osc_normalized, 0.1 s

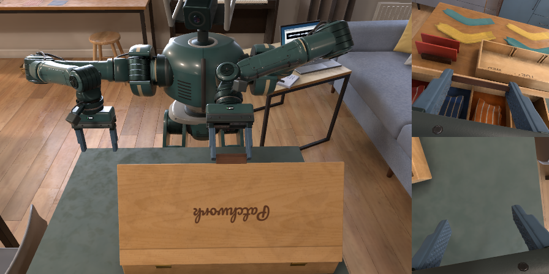R 362 -308 163, 14 0 -99, 0 -100 0, 80. L 530 59 276, 87 0 -49, 0 -100 0, 70. Base. Camera 1060 -9 746, -79 1 -62, 2 100 0

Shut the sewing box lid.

[0.000, 0.000, 0.000, 0.000, 0.000, 0.000, -0.46, 0.000, 0.000, 0.000, 0.000, 0.000, 0.000, -0.09, 0.000, 0.000, 0.000]
